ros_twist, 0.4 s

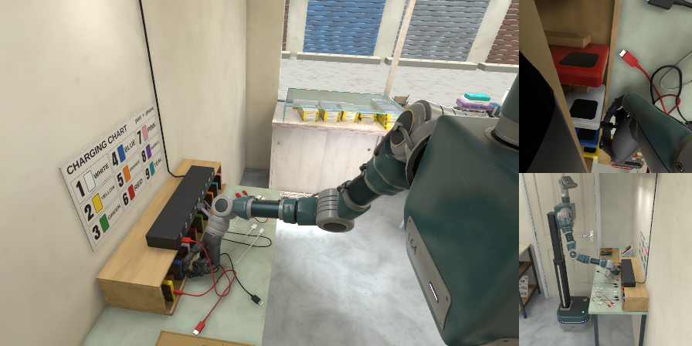R 548 -223 47, 52 84 -14, -20 -4 -98, 1, tips 14 36 105, 19 58 109, 6 45 63, -10 43 56, -22 42 51. Base. Camera 291 280 731, 9 -84 -54, -99 -12 3

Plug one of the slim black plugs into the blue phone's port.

twist: {linear: {x: -0.027, y: 0.004, z: 0.000}, angular: {x: 0.00, y: 0.00, z: 0.00}}
gripper: {position: 0.007}
thumb: {thumb_x: -0.004, thumb_y: -0.056, thumb_z: 0.028}
index: {index_x: -0.009, index_y: 0.057, index_z: 0.030}
middle: {middle_x: 0.000, middle_y: -0.003, middle_z: 0.025}
ring: {ring_x: 0.001, ring_y: -0.005, ring_z: 0.021}
little: {little_x: -0.001, little_y: -0.005, little_z: 0.012}
cmd_vel: {linear: {x: 0.000, y: 0.000}, angular: {z: 0.000}}
